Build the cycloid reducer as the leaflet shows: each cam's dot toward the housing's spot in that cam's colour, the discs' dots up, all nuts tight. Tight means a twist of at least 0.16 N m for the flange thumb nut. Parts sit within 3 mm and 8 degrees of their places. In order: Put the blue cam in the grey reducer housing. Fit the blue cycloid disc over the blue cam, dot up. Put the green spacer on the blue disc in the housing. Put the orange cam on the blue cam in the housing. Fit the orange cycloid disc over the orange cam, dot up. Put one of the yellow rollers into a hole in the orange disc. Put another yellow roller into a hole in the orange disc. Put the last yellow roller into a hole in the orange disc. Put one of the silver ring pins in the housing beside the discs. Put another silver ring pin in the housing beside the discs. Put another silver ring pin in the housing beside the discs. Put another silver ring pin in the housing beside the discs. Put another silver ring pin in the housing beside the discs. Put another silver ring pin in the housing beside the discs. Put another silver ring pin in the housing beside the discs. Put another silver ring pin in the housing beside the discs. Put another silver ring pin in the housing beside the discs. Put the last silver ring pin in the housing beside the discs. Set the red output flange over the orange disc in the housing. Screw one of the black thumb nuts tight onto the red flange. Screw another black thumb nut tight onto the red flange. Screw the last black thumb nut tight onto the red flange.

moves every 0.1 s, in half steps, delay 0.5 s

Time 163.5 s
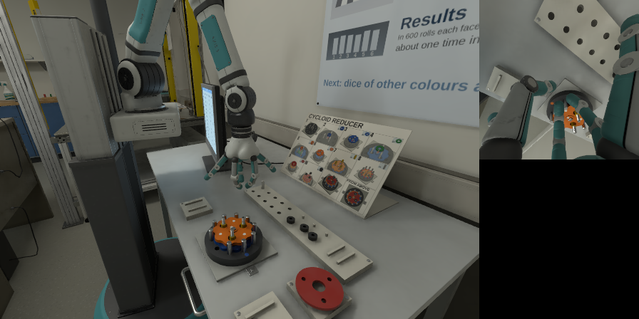C522 R501578404500600499512499401026t500479646i612464629m512517647r487517647l390464632e459425424

R517534536502524499500
R505516512
R501504502
R500500500501500498500
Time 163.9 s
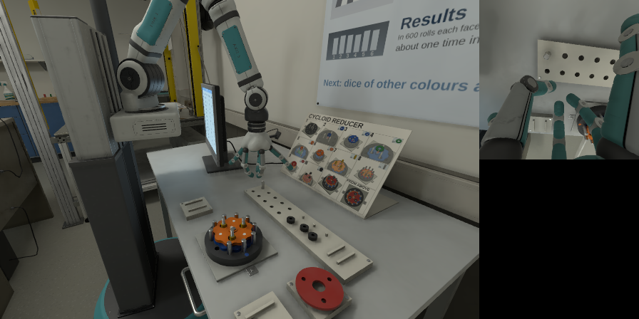C522 R514582427500600499461499408026t500479646i612464629m512517647r487517647l390465632e469428435

hold
hold
R499502498
R501508498
